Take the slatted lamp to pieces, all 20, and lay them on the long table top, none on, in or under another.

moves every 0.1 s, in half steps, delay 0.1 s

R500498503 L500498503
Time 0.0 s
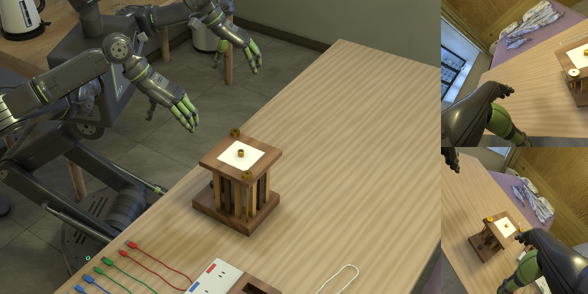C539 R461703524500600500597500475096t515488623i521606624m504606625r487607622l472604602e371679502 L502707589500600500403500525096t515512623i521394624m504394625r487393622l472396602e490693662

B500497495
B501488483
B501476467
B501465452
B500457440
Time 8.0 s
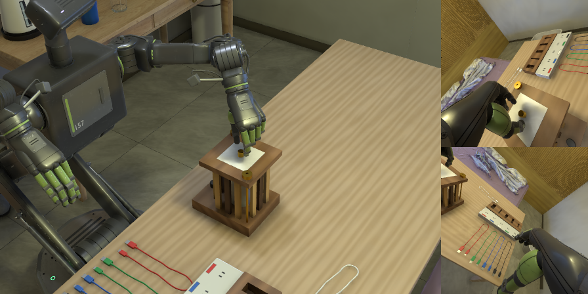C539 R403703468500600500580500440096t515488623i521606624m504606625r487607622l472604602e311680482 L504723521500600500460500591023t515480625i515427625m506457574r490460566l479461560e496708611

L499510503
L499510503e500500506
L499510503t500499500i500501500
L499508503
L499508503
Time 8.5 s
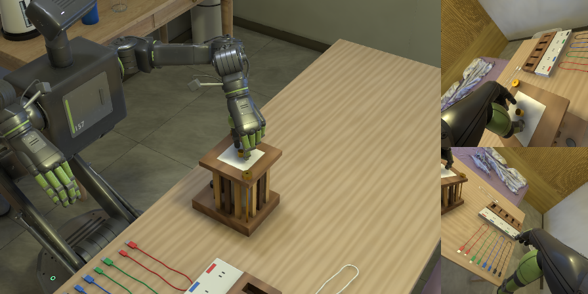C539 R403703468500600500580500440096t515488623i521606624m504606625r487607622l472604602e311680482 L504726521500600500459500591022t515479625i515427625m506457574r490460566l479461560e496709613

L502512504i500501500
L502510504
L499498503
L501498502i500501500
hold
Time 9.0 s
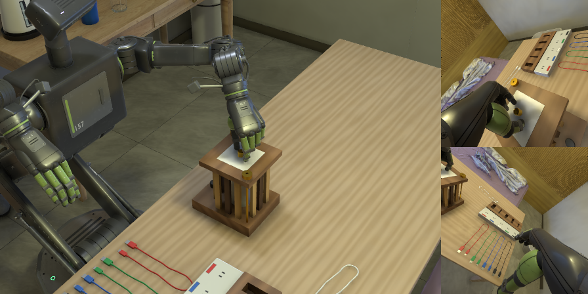C539 R403703468500600500580500440096t515488623i521606624m504606625r487607622l472604602e311680482 L504727521500600500460500591020t515478625i515428626m506457574r490460566l479461560e496710613

hold
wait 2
Lt500495500i500505500
L499496503t500492498i500508498m500500499r500500499
Lt501484496i502515496m500500497r500500497l501500497
Lt502479494i503519494m500500497
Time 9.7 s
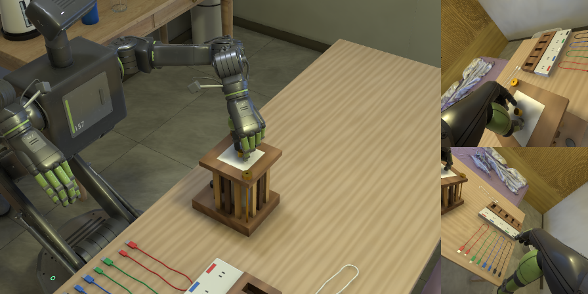C539 R403703468500600500580500440096t515488623i521606624m504606625r487607622l472604602e311680482 L504727521500600500459500591014t515474624i515432625m506457574r490460566l479461560e496710613

Lt501484496i502514496m500500497r500500497
Lt501487496m500500497r500500497l501500497
Lt501486496i501511497m500500497r500500497
Lt501485495i501513496m500500497r500500497l500500498
Li502513496m500500497r500500497l500500498
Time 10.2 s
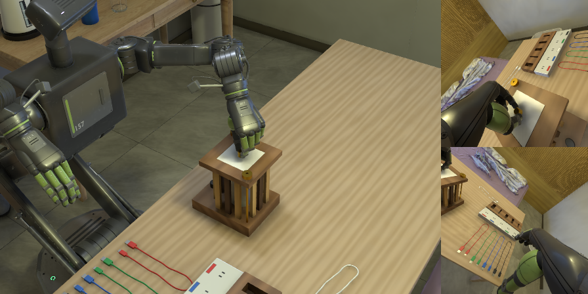C539 R403703468500600500580500440096t515488623i521606624m504606625r487607622l472604602e311680482 L504727521500600500459500591002t516466623i516441623m506456569r490460561l479461555e496710613

Lt501483494i502514495m500500497l500500498
Lm500500497r500499497l500499498
L501494502t502483494
L502488504m500499498l500499499
L502482504r500499499l500499499
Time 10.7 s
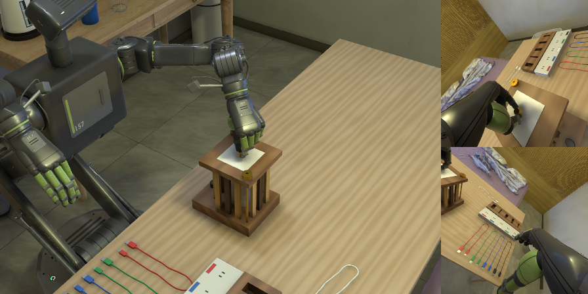C539 R403703468500600500580500440096t515488623i521606624m504606625r487607622l472604602e311680482 L504727521500600500459500591002t515466623i516441624m506456564r490460557l479460552e496710613

L499476503
L498470501
L499464503r499498499l500499499
L499462503
L499464503
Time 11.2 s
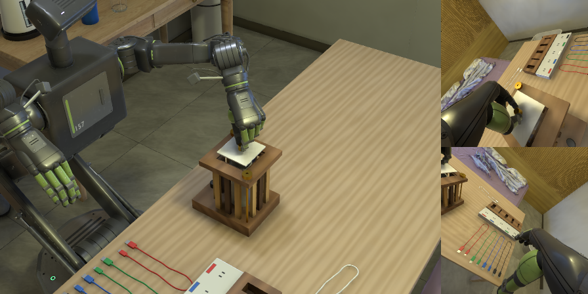C539 R403703468500600500580500440096t515488623i521606624m504606625r487607622l472604602e311680482 L504720521499600500459500591003t515466623i516441624m506455563r490458556l478459551e495707611

L500478504
hold
hold
L516498513
L534498525
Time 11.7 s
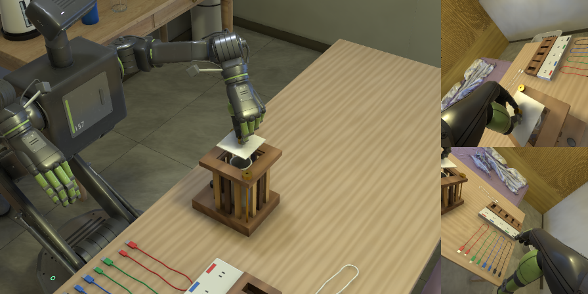C539 R403703468500600500580500440096t515488623i521606624m504606625r487607622l472604602e311680482 L504716521500600500460500591003t515466623i516441624m506455563r490457556l478458551e495704610

L555498538
L570498549
L576500553
L573500552
L570502549e502500527
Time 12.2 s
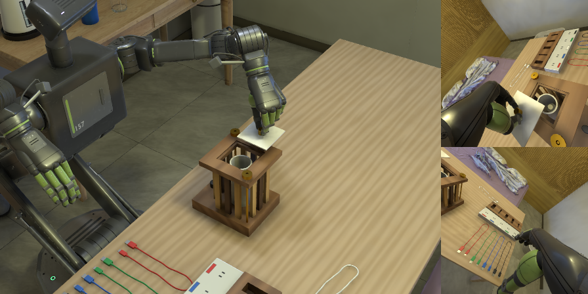C539 R403703468500600500580500440096t515488623i521606624m504606625r487607622l472604602e311680482 L519716531499600500459500591003t515466623i516441624m506455563r490457556l478458551e496706617

L568508545
L567522537
L564536525
L560550514
L554562506
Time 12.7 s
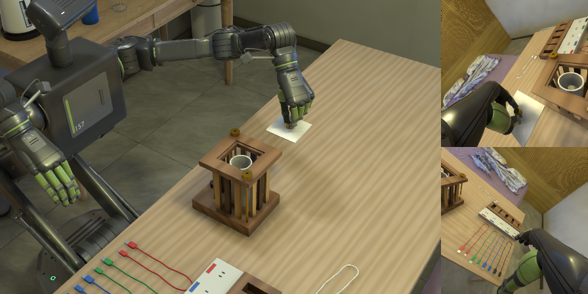C539 R403703468500600500580500440096t515488623i521606624m504606625r487607622l472604602e311680482 L538721541499600500460500591002t515466623i516441624m506455563r490457556l478458551e497708621

L553570502
L550572501
L541574500
L533576502
L522580502e500532500
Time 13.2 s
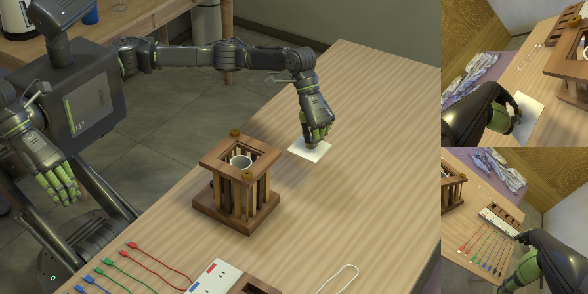C539 R403703468500600500580500440096t515488623i521606624m504606625r487607622l472604602e311680482 L552741542499600500460500592002t515466623i516441624m506455563r490457556l478458551e497716618

L513584501t501484495i503515494
L506586504
L502584504
L499568503
L498548501
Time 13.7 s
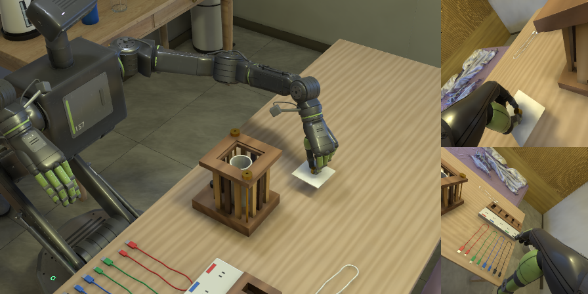C539 R403703468500600500580500440096t515488623i521606624m504606625r487607622l472604602e311680483 L555764542499600500459500591002t515466623i517441624m506455563r490457556l478458551e497727618

L498524501
hold
hold
hold
hold
Lt504484494
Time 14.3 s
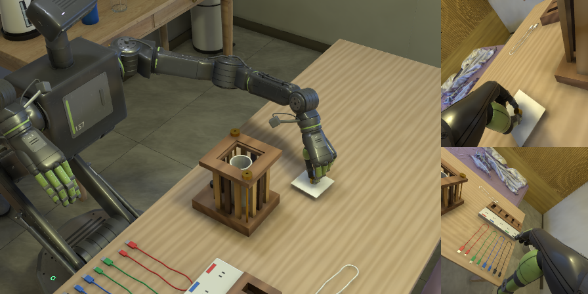C539 R403703468500600500580500440096t515488623i521606624m504606625r487607622l472604602e311680483 L555771542500600500460500591002t514466623i517441624m506455563r490457556l478458551e496730619

L499500503
L499506503
L498508501
L498508501
L498508501
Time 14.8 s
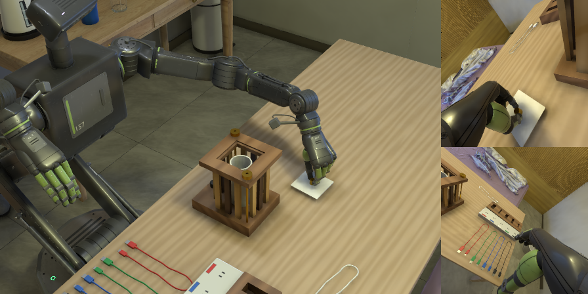C539 R403703468500600500580500440096t515488623i521606624m504606625r487607622l472604602e311680483 L555772542500600500460500591002t515465623i517441624m506455563r490457556l478458551e496731619

L499510503
L499510503
L499510503
L499498503
hold
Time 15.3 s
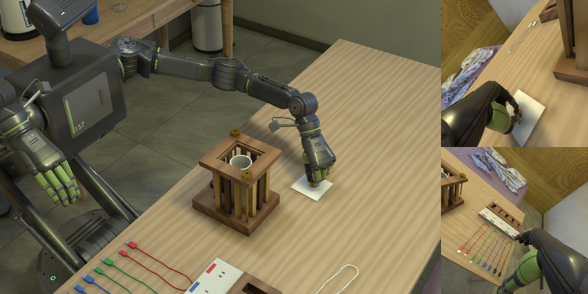C539 R403703468500600500580500440096t515488623i521606624m504606625r487607622l472604602e311680483 L555774542500600499459501591002t515466623i517441624m506455563r490457556l478458551e496732619

L500498500
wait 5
L501502502
L501504502
L498508501
L498510501
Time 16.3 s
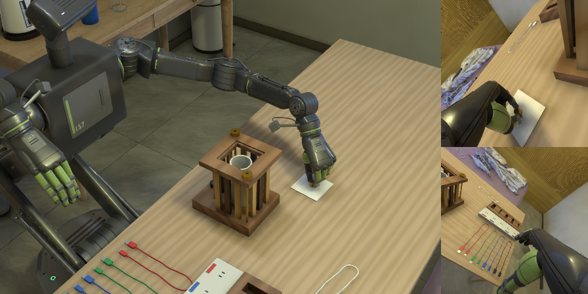C539 R403703468500600500580500440096t515488623i521606624m504606625r487607622l472604602e311680483 L555774542500600499460500591002t516466623i517441624m506455563r490457556l478458551e496732618

L501498502
hold
hold
hold
hold
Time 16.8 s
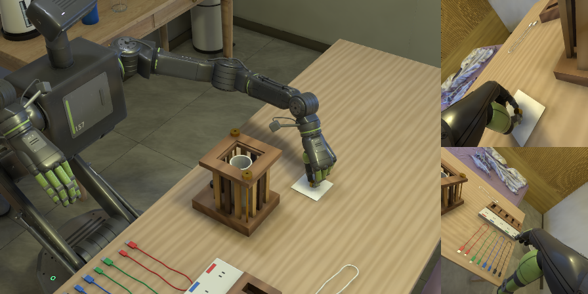C539 R403703468500600500580500440096t515488623i521606624m504606625r487607622l472604602e311680483 L555774542500600500460500591002t516466623i517441624m506455563r490457556l478458551e496732618

hold
L499498503t503489497i501510497
Lt501497499i500503499
L499496503t500501500i500499500
L499492503
L498476501t500502500i500498500
L498462501t500504500i500497500
L498470501t500513501i500488501m500501504r500501502l500501501
L499488503t500511501i499489501m500501507r500502506l501502505
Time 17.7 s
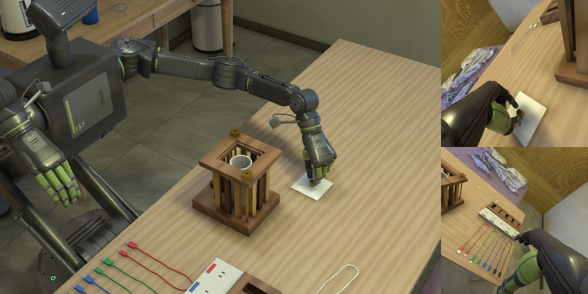C539 R403703468500600500580500440096t515488623i521606624m504606625r487607622l472604602e311680483 L555770542500600500460500591007t515469624i517438624m506455563r490457556l478458551e496730619

Li499492501m500502507r500501505l500502504
Lt500503500i499497500m500500506r500501503l501502506
L498496501i499498500m500500504r500502504
L492480506500502500500m500499503l501501504
L482462509500504500500t500501500
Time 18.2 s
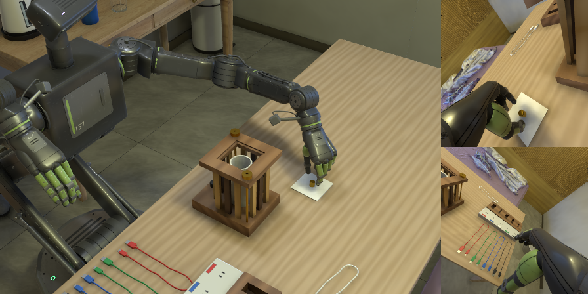C539 R403703468500600500580500440096t515488623i521606624m504606625r487607622l472604602e311680483 L555769542500600500459500591023t515480624i515427625m506457572r490460562l479461557e496730619

L476440514500506500500i500499500r500500502
L467422516500508500500t500501500r500499501
L464414517500508500500r500499501
L462418518500508500500
L457420516500508500500e502468525
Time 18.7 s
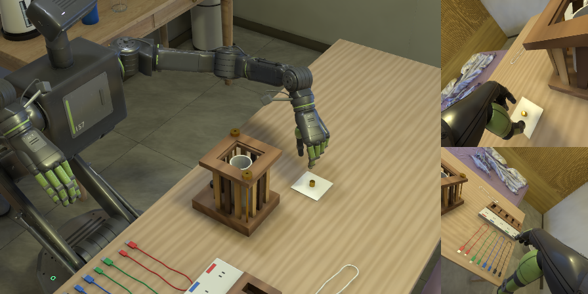C539 R403703468500600500580500440096t515488623i521606624m504606625r487607622l472604602e311680483 L548753545500600500465500594025t515481624i515425625m506456574r490460565l479461559e497725625

L452424515501508502500t500501500i500499500
L446428511501510502500
L439430510501510502500t500501500
L439428510500508500500
L441430509498508501500t500501500
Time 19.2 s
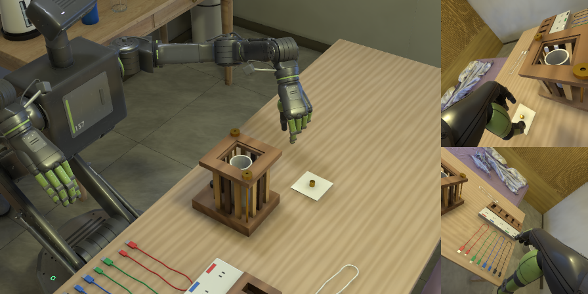C539 R403703468500600500580500440096t515488623i521606624m504606625r487607622l472604602e311680482 L535733548500600500473500596026t515482624i515424625m506456574r490460566l479461559e497717631

L437436504499510503500
L435448499501510502500
L428466488500508500500e499480498
L422482478500506500500
L420494474501506502500
